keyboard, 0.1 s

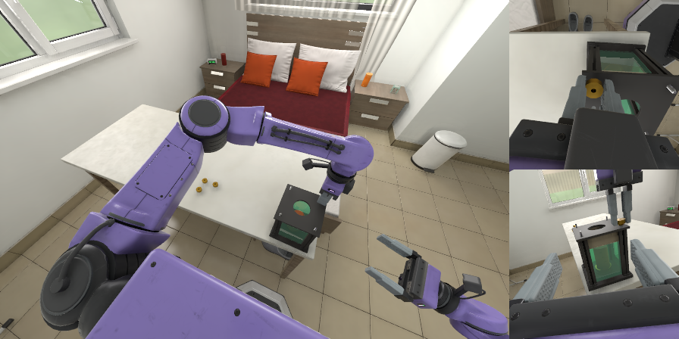R 330 501 115, -77 -4 63, 63 0 77, 94. L 228 498 288, -1 100 0, -53 0 -85, 24. Base. Camera 689, 0 77 63, 100 0 0

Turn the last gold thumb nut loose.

L> q12 x3
